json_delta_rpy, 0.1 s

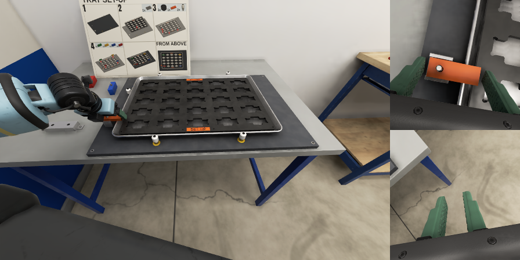R 436 -488 140, 48 -12 -87, -22 -98 1, 24. L 541 434 44, 48 14 -86, 26 -97 -1, 83. Base. Camera 192 17 432, 66 15 -73, 22 -98 0

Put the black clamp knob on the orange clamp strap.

{"left": {"position": {"x": 0.0, "y": -0.1, "z": 3.4}}}
